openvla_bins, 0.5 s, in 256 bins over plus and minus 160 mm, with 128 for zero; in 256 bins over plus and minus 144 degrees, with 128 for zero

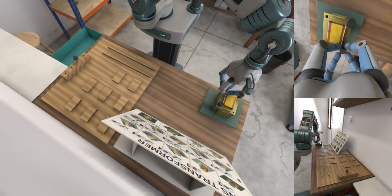R 345 -42 600, -1 45 89, -50 -77 39, 23, tips 0 -21 157, 21 0 158, 0 21 157, -22 0 157. Base. Camera 617, 1 -42 -91

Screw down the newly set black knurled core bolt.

128 124 118 130 128 128 39 128 127 128 129 128 128 128 128 128 128 128 128 128 128 128
